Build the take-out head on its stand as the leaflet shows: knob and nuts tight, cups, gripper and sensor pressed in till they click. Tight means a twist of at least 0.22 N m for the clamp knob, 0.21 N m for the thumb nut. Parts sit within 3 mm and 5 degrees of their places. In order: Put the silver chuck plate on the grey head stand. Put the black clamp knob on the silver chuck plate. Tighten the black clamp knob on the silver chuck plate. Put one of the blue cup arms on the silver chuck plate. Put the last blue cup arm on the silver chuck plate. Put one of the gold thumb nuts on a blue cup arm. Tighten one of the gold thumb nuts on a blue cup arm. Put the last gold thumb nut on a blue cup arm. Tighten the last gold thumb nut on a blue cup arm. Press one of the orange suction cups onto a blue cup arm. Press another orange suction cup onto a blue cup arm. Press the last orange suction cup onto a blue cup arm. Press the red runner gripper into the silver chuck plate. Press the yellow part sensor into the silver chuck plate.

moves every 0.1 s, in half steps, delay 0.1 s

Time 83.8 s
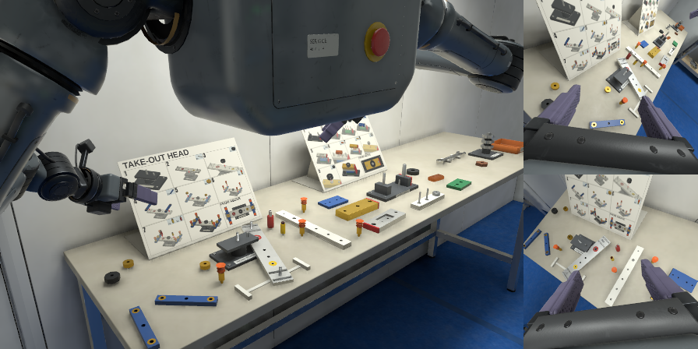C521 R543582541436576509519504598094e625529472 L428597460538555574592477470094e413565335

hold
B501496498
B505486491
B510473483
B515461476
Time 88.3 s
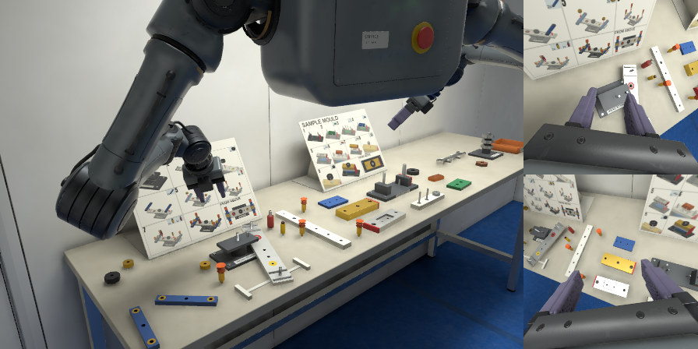C521 R603582573439576522539504592094e668529488 L464614504505582557597483516046e440567388

L481556473494464513500e476484498
L479566475495466512500e458482522
L478580476497468513500e472496539
L483586480498472512500e497512541
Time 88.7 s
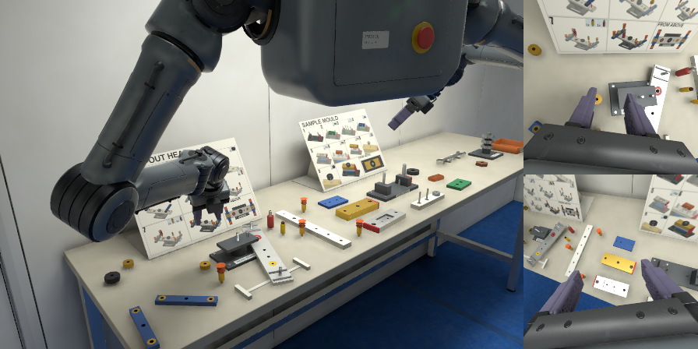C521 R603582573439576522539504592094e668529488 L460628497481585549589494545046e438565387

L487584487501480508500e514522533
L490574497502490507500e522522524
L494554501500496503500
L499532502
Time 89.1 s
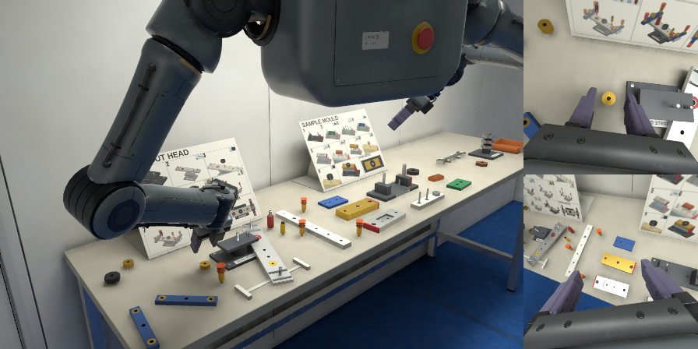C521 R603582573439576522539504592094e668529488 L457646494468583545581500558046e440569394

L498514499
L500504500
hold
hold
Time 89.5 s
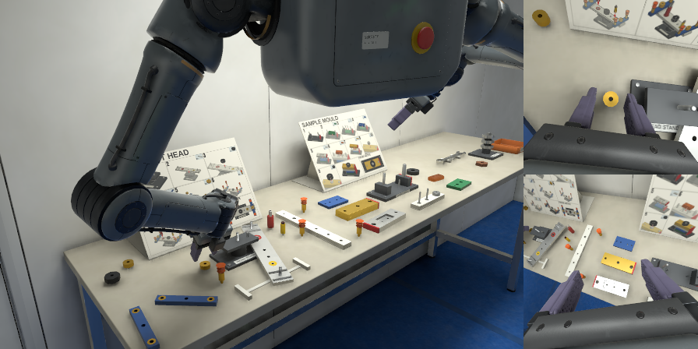C521 R603582573439576522539504592094e668529488 L456651494468584545581500559046e442570395

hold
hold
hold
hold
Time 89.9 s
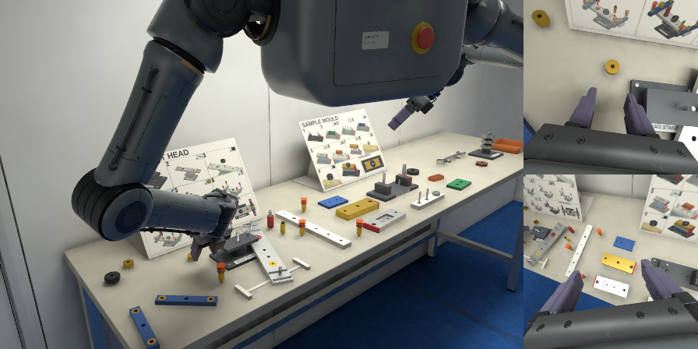C521 R603582573439576522539504592094e668529488 L456651494468584545581500559046e442570395

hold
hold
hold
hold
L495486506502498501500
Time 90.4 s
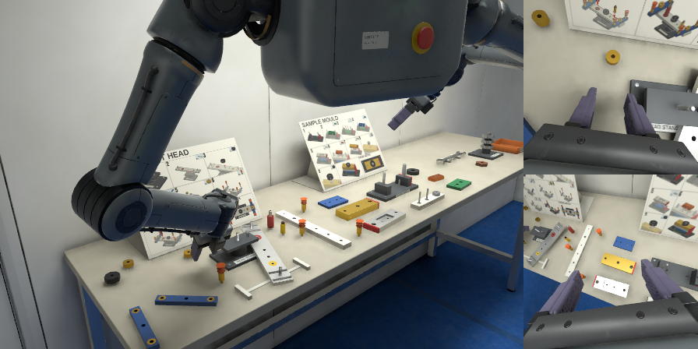C521 R603582573439576522539504592094e668529488 L456650494468584545581500559046e442570395

L486474517502496501500
L465478541502492501500
L449490559500488503500
L449504561500488503500
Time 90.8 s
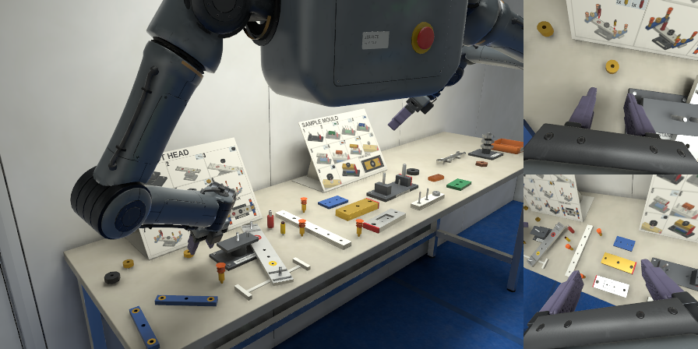C521 R603582573439576522539504592094e668529488 L453647499466583544579500561046e441570397

L456516552500490500500
L470522533
L484520516500498500500
L496512505
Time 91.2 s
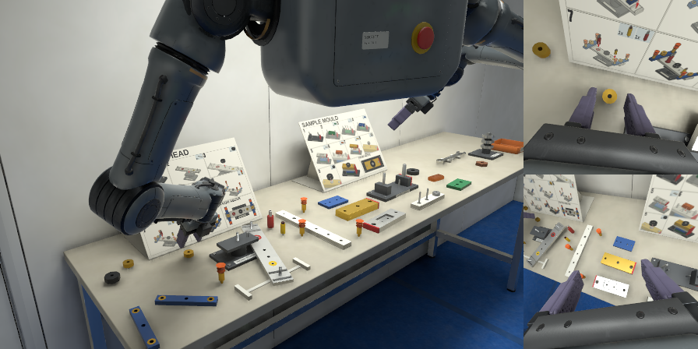C521 R603582573439576522539504592094e668529488 L443649510462583542574500567046e444573406

hold
hold
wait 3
L498500499
hold
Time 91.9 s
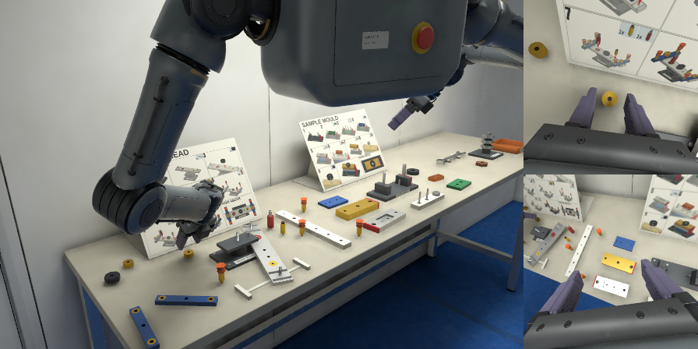C521 R603582573439576522539504592094e668529488 L443651511462582542574500567046e444573407

hold
hold
L497510503e512504502
L498520506
L499526507
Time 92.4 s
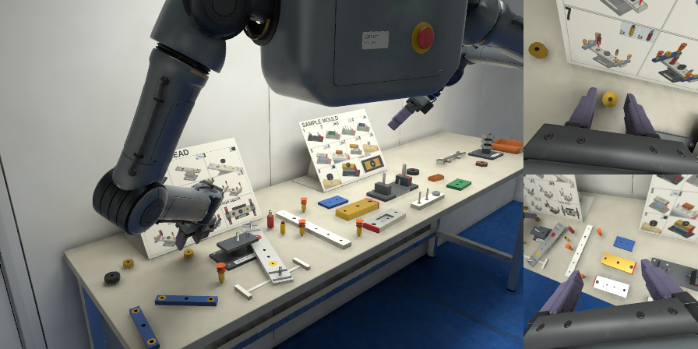C521 R603582573439576522539504592094e668529488 L442652511462582542574501567046e445573407

L496528507503500500500
L496526505
L499520502
L499514502
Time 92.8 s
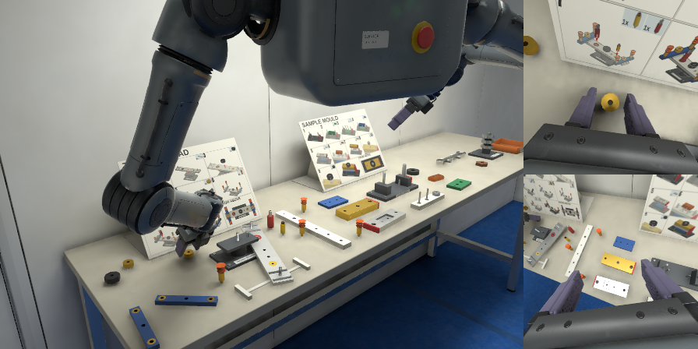C521 R603582573439576522539504592094e668529488 L442658512462582543574500567046e448574409

L499510502
hold
L500502500
L500500500500500500460
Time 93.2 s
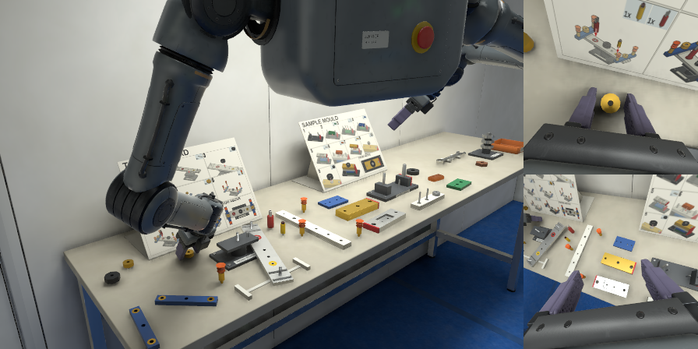C521 R603582573439576522539504592094e668529488 L441660513462582543574500567046e448575410

L500500500500500500460
L500500500500500500460
hold
L500500500500500500461
hold
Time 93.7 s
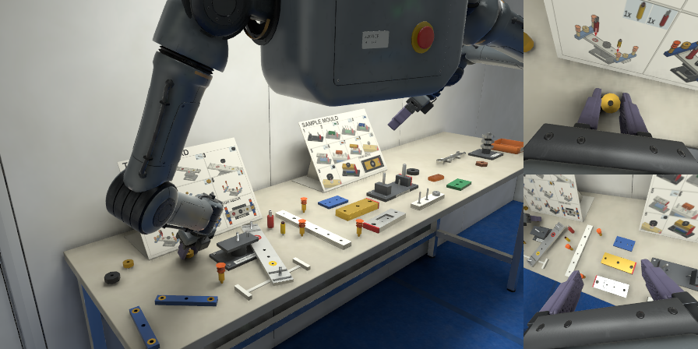C521 R603582573439576522539504592094e668529488 L441660513462582543574500567029e448575410

L500498500
L500488500
L497476497
L488470483
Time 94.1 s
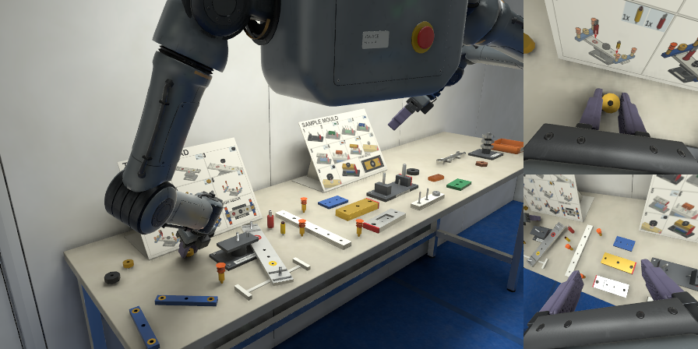C521 R603582573439576522539504592094e668529488 L441658513462582543574499567028e448575410

L477468465
L464478444
L454492430
L457504433e481478442
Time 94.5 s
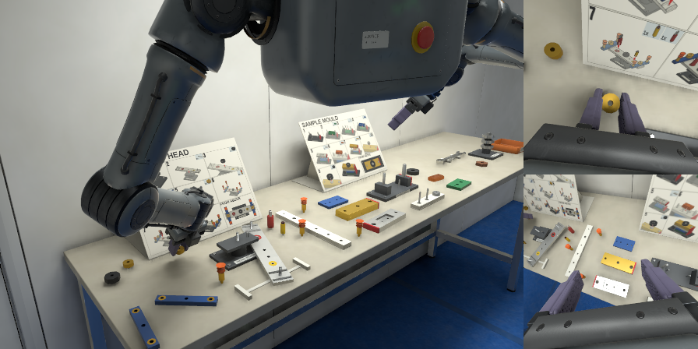C521 R603582573439576522539504592094e668529488 L435653503462582543574500567028e442571401

L465514448
L480520468
L489520485
L497512495
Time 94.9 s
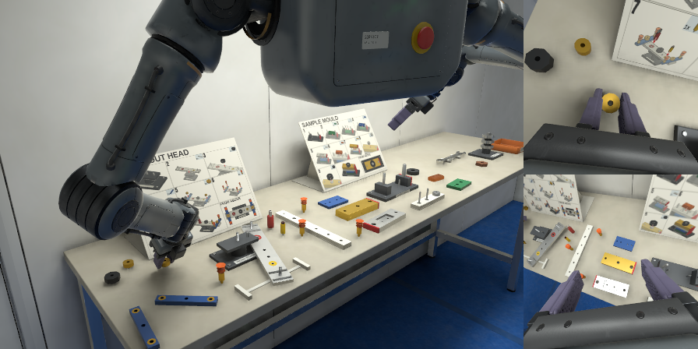C521 R603582573439576522539504592094e668529488 L429656493462582543574499567028e439567392

hold
L500500500
hold
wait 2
L500504500
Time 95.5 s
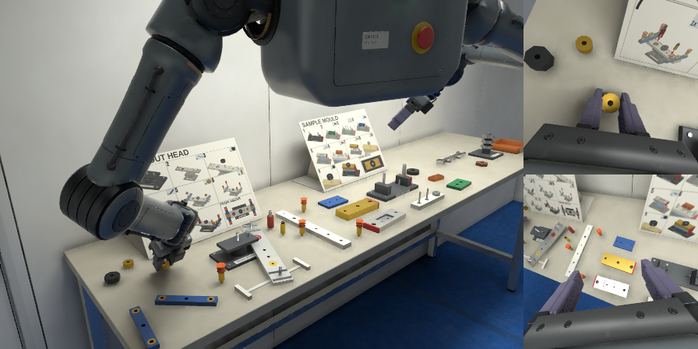C521 R603582573439576522539504592094e668529488 L428657493462582543574500567028e439567392

L500510500499500502500
L502512501
L500510500
L498508499
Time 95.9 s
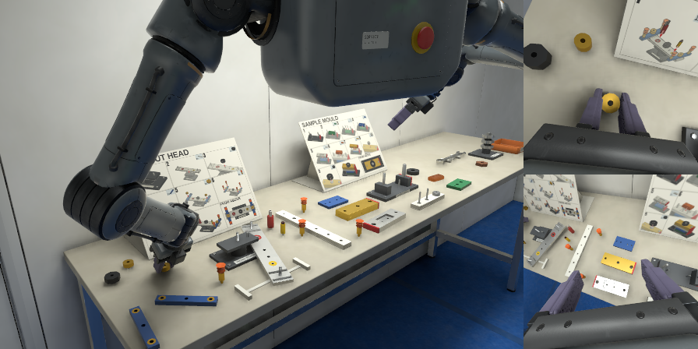C521 R603582573439576522539504592094e668529488 L429659493461582542574500567028e440568393

L498506499
hold
hold
L500500500500500500511
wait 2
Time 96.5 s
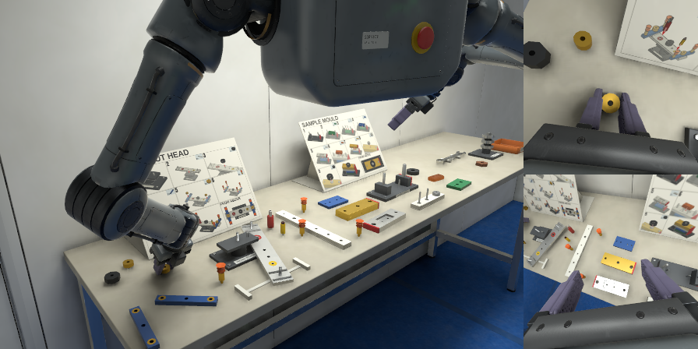C521 R603582573439576522539504592094e668529488 L428660493461582542574500567028e440568393

hold
R500500500500500500479 L500496500
L500480497500498497500
L496462492501492493515
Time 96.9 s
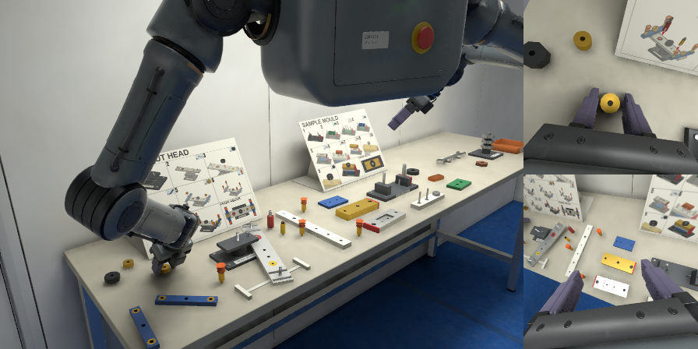C521 R603582573439576522539504592094e668529488 L428660493461582542574500567039e440568393

L486454486504474480500
L473458483504456467500e528504466
L460470482504442461500e555524481
L454482483503434459500e575540507
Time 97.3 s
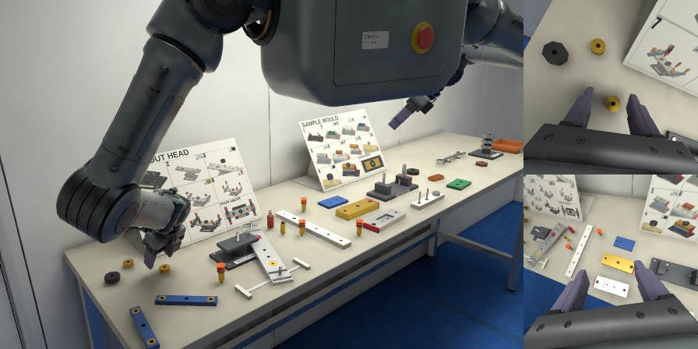C521 R603582573439576522539504592073e668529488 L425651490466587537559489580054e442567387

L450488482501432459500e584548536
L447492482498430462500e584548565
L447494482495428465500e573540587
L450494482493428468500e556530601
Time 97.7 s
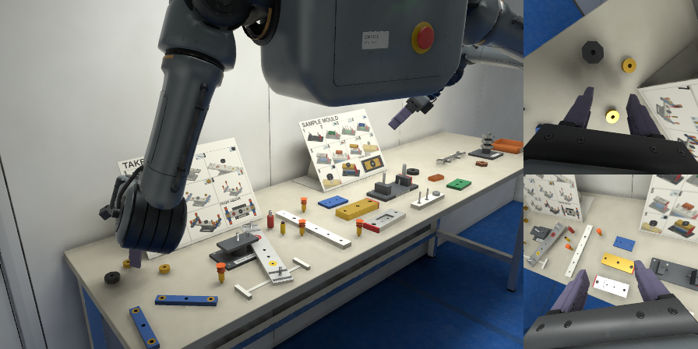C521 R603582573439576522539504592073e668529488 L414648486479595523506477597054e459577394

L450494485490426471500
L452496486488426474500
L456502487487434478500
L464510491487446484500
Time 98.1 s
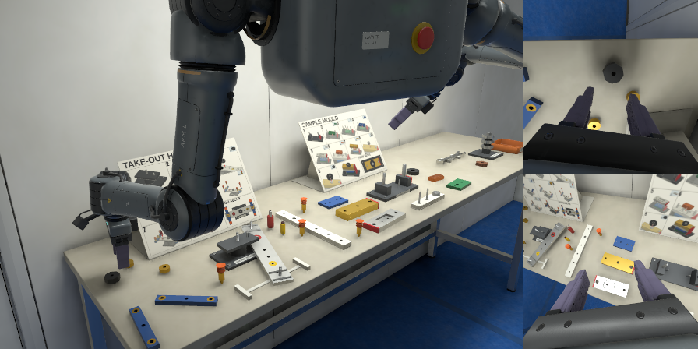C521 R603582573439576522539504592073e668529488 L404647482493599509448489585054e468581415

L474518494491462489500
L485522496495480496500
L493514496497492500500
hold
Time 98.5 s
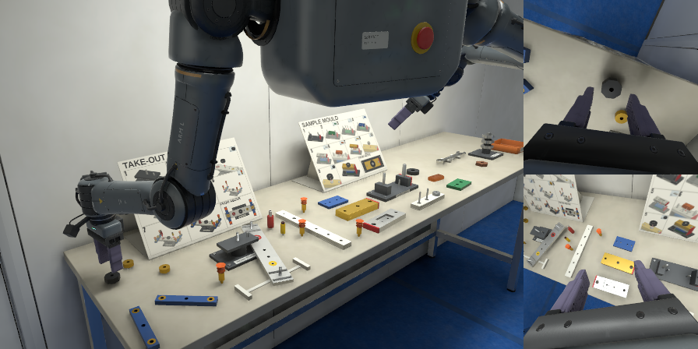C521 R603582573439576522539504592073e668529488 L398651480500600501425500566054e463579422

hold
hold
hold
R500502500
R497508500500502500500
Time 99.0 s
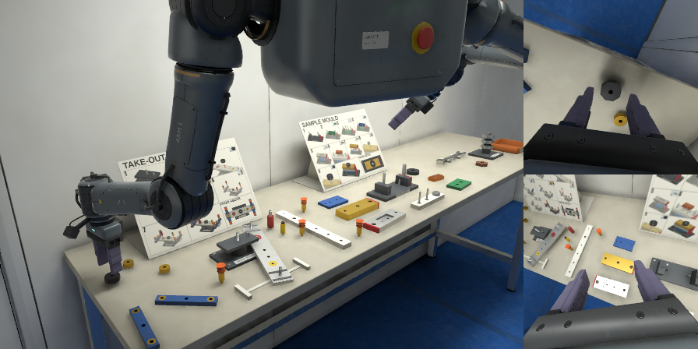C521 R603582573439576522539504592073e668529488 L398651480500600500424500565054e462579422

R493516499497504500500
R490524499496508499500
R487530500496510499500e491520498
R481540497494510501500e487528497
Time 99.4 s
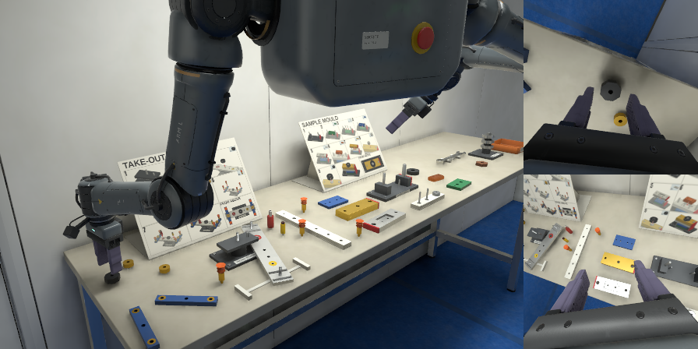C521 R601586573441577523543506590073e668530488 L398651480500600500424500565054e462579422

R474546497494512501500e486528498 L500500500
R469552497493516499500e486530498
R461558494492518501500e482534500
R454562490490518499500e477538499
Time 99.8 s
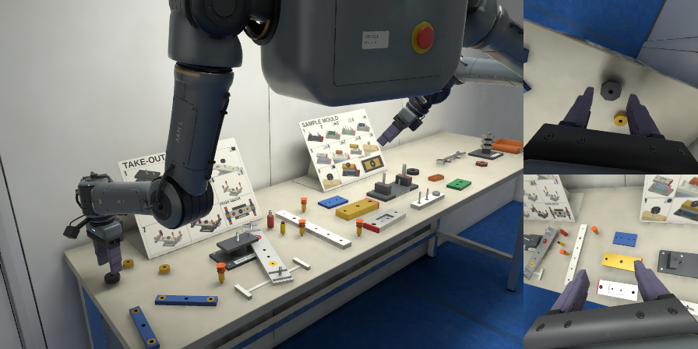C521 R595597573443578525552511585073e665536488 L398651480500600500424500565054e462579422

R446564486490518499500
R436564483490518499500
R429564479490520499500
R418562476490520499500e464544509
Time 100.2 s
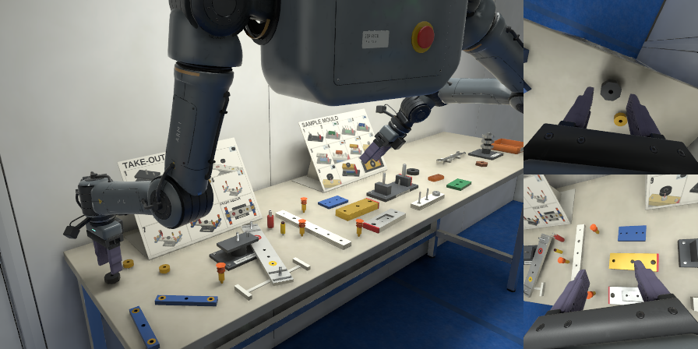C521 R582611569447581526564517575073e659545489 L398651480500600500424500565054e462579422

R409560468487518500500e462540515
R403554463487518500500e456542515
R397548458488518498500e452542514
R392542452490518497500e448540519
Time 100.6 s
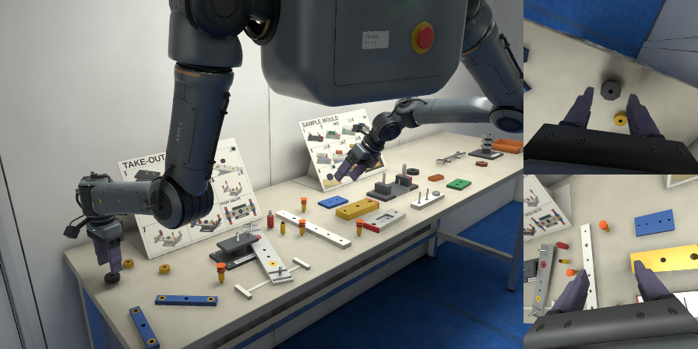C521 R561625562451583526574524563073e649555491 L398651480500600500424500565054e462579422

R390534447491516498500e444538521
R390526442493514496500e442534522
R392518439493514496500e440530525
R398510435494514495500e439526527
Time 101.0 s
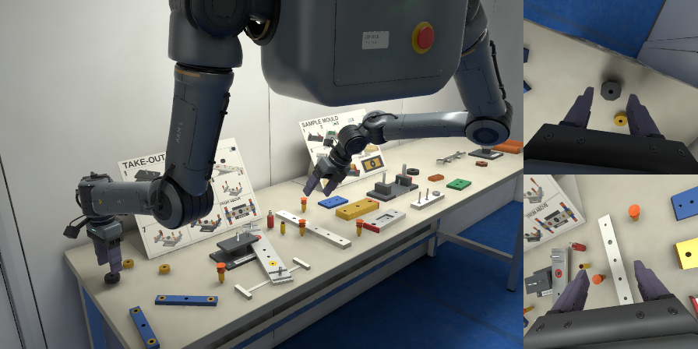C521 R536632550457586526581525552073e637564496 L398651480500600500424500565054e462579422

R404506431497512495500e439522527
R411500429498510493500e437518528
R423496430501508493500e437514528
R433492431502508494500e440508528
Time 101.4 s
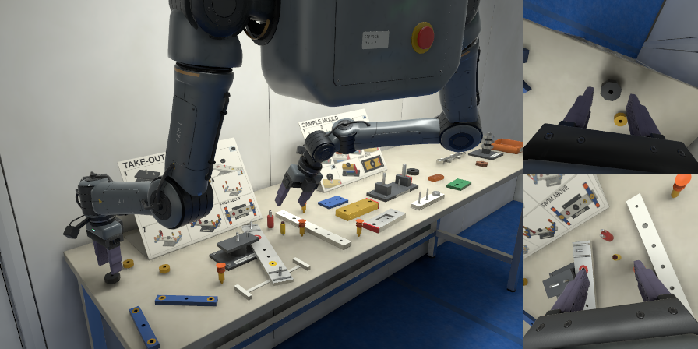C521 R515632535463589527587522544073e623569502 L398651480500600500424500565054e462579422

R444490433504508493500e443506528
R453488437506508492500e444502526
R464488444506506492500e448500525
R474490447508506494500
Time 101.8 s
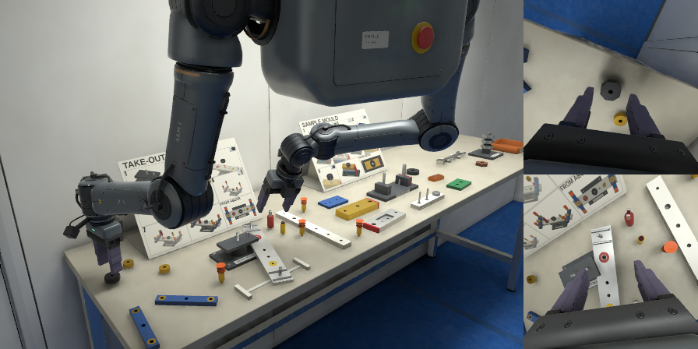C521 R503630520470590533591516539073e610570509 L398651480500600500424500565054e462579422

R482490453508506494500
R489490460508504494500
R493492465509504495500
R496494473511504496500
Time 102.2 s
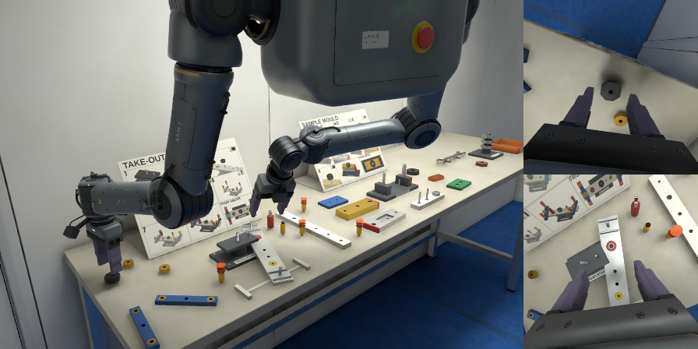C521 R500628510476588540593509536073e600570513 L398651480500600500424500565054e462579422

R499494479508504496500
R503494484505502497500
R504496485505502497500
R503498490507502498500
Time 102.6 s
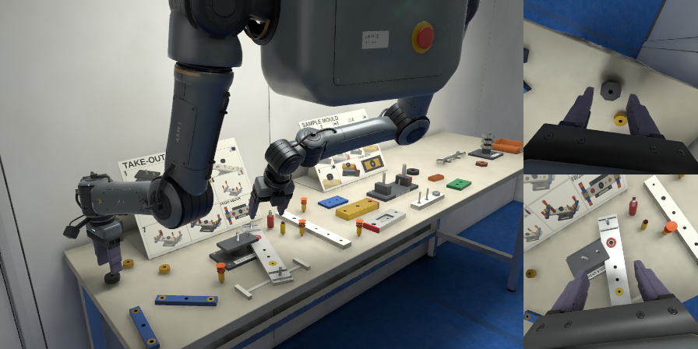C521 R500627506479586546594504534073e594568517 L398651480500600500424500565054e462579422

R499498494
hold
hold
hold
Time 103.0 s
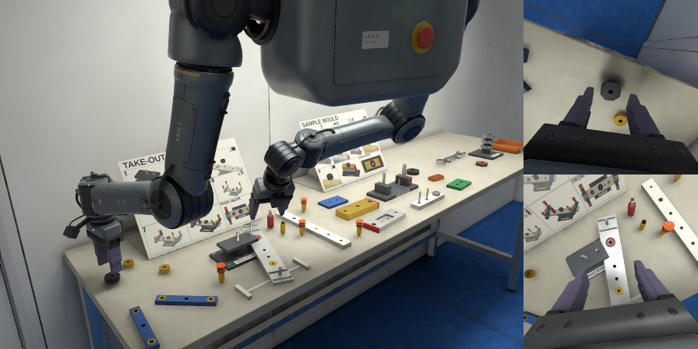C521 R500626505480585548594503534073e591567518 L398651480500600500424500565054e462579422

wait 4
R500512500
R500526500
R499544502
R497558500
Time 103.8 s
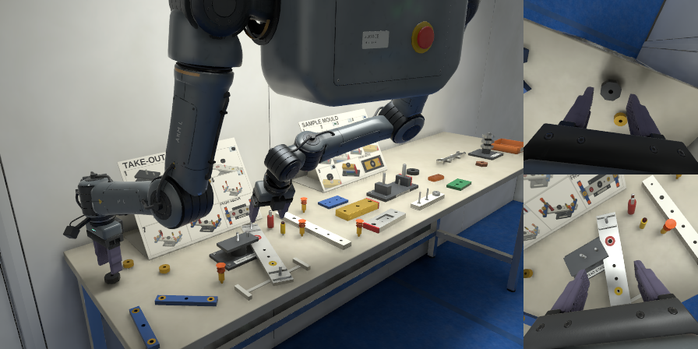C521 R500629505480585548594503534073e590567518 L398651480500600500424500565054e462579422

R499564502
R499562502
R499558502
R499552502
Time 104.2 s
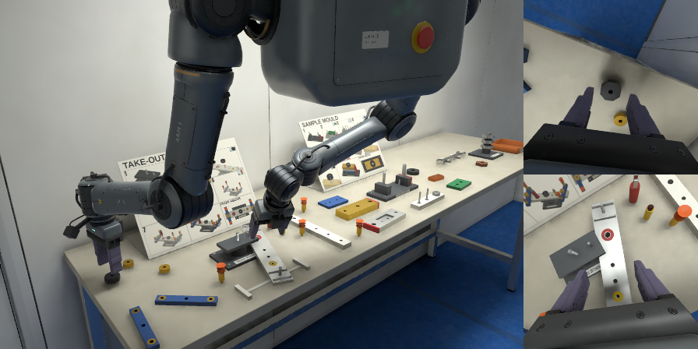C521 R499643505480585548594503533073e585565520 L398651480500600500424500565054e462579422

R499544502
R500538503
R499530502
R499524502
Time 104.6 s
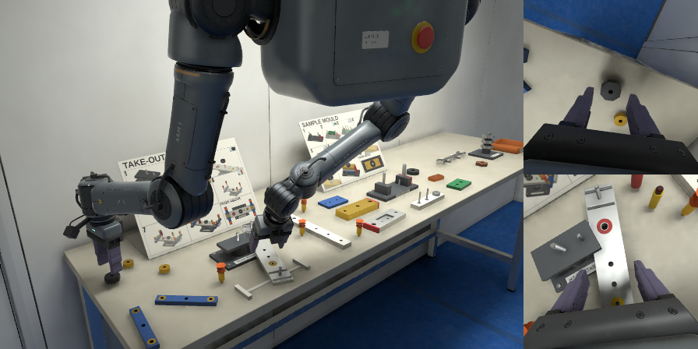C521 R499653506480585548594503533073e581566518 L398651480500600500424500565054e462579422

R499518502
R499512502500500500460
R500506500500500500460
R501502498498500499460
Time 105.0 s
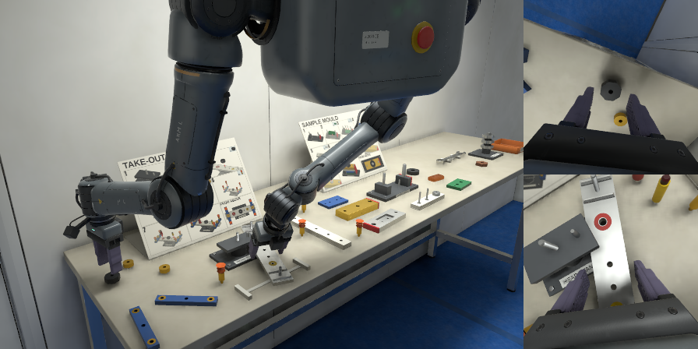C521 R499657506480585548594503534073e579566517 L398651480500600500424500565054e462579422

hold
R500500500500500500460
R499500502502500501460
R499500502502500501490
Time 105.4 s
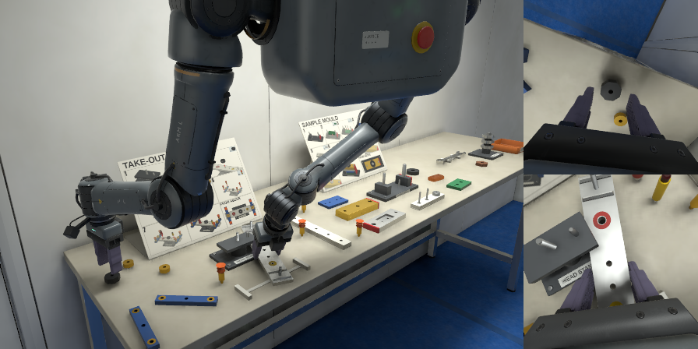C521 R499658506481586548594503534056e579566517 L398651480500600500424500565054e462579422

R502498501500500500490
R503494500500500500490
R507492498
R511492499
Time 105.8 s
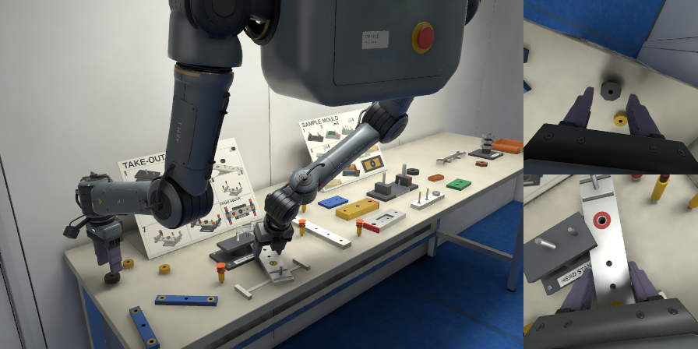C521 R500657506481586547594503534056e580566517 L398651480500600500424500565054e462579422

R517494498
R521492497
R524492494
R526490493
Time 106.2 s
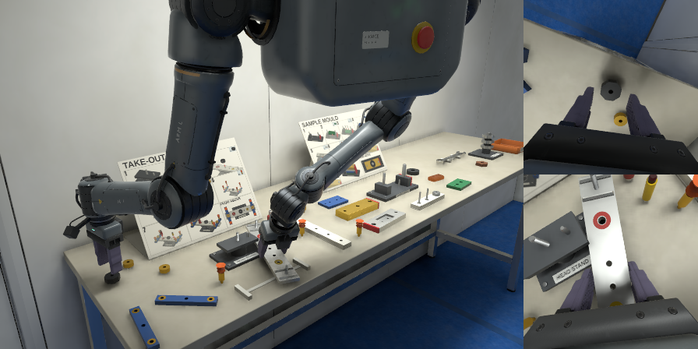C521 R504656505480586548594503534056e583566519 L398651480500600500424500565054e462579422

R525482495
R518470497
R510460501
R504454501
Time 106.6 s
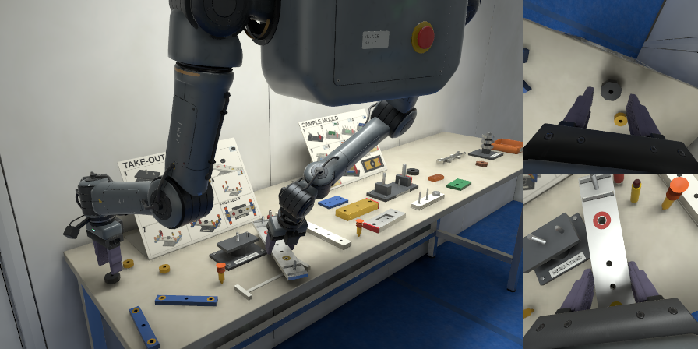C521 R509651504480586547594503534056e587564522 L398651480500600500424500565054e462579422

R503450500
R500446500501496498500
R493452502499486494500
R483460504496474489500
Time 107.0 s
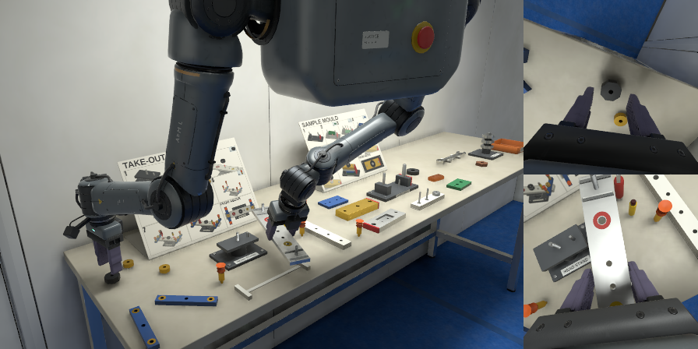C521 R509641504480586547593502537056e592563523 L398651480500600500424500565054e462579422

R479472506493466486500
R478482508492462488500
R478490508493458489500e519524461
R477492509493456489500e506524461
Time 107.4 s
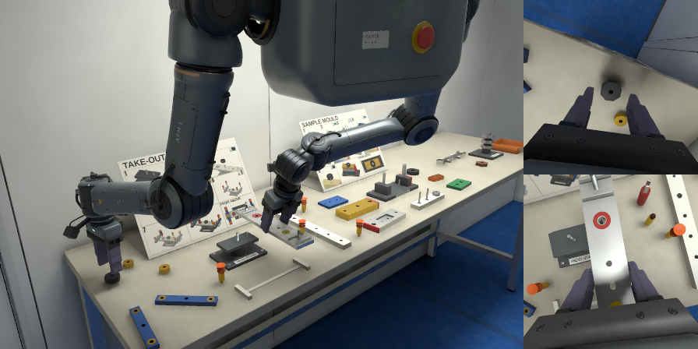C521 R504636506477591535579496561056e599568516 L398651480500600500424500565054e462579422

R475494508493454489500e493520468
R473494511494452492500e482512477
R473494511495450493500e475506492
R471494510494448495500
